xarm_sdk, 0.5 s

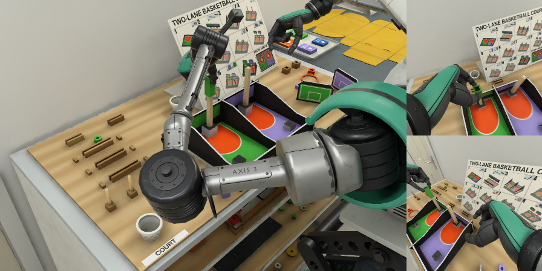R 502 -214 196, -22 60 -77, 94 34 0, 28, tips 15 17 124, 15 76 125, 6 44 74, -10 40 66, -22 40 59. L 514 83 206, 0 -46 -89, -100 -1 1, 7, tips 15 -31 124, 15 -61 125, 6 -45 63, -10 -43 56, -22 -42 51. Base. Camera -109 700 707, 57 -54 -62, -69 -72 0
right.set_servo_cartesian([501.7, -214.0, 196.3, 179.8, -39.8, 110.3])
right.set_gripper_position(246)
right.move_thumb(15.5, 17.1, 124.3)
right.move_index(15.2, 76.3, 125.2)
right.move_middle(6.5, 43.5, 74.4)
right.move_ring(-10.2, 40.5, 65.7)
right.move_little(-21.7, 39.6, 59.2)
left.set_servo_cartesian([514.0, 83.3, 206.3, 179.4, -27.3, -88.9])
left.set_gripper_position(62)
left.move_thumb(14.5, -31.3, 124.4)
left.move_index(15.4, -61.4, 125.2)
left.move_middle(6.5, -45.1, 62.6)
left.move_ring(-10.2, -42.7, 56.0)
left.move_little(-21.8, -41.8, 50.6)
base.move(0.0, 0.0, 0.0)

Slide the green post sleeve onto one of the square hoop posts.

right.set_servo_cartesian([501.6, -213.8, 196.3, 179.8, -39.8, 110.3])
right.move_middle(5.7, 43.5, 74.5)
right.move_ring(-10.3, 40.9, 65.4)
right.move_little(-21.3, 39.5, 58.6)
left.set_servo_cartesian([514.1, 83.1, 172.8, 179.4, -27.3, -88.9])
left.set_gripper_position(0)
left.move_thumb(14.9, -39.4, 122.2)
left.move_index(17.1, -53.3, 122.6)
left.move_middle(6.4, -45.2, 62.5)
left.move_ring(-10.6, -42.3, 55.8)
left.move_little(-21.4, -41.8, 50.5)
base.move(0.1, -0.2, 0.0)
